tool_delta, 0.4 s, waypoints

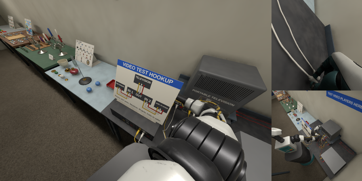R 277 642 626, 31 93 20, -44 -5 90, 2, tips 14 33 125, 16 55 126, 7 45 66, -10 42 58, -21 41 53. Base. Head -38 45. Camera 669, 1 73 69, 100 -1 0

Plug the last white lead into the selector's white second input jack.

R502512497492501479498t501507498i501493497m500500499r500500500l500500500 B500500501
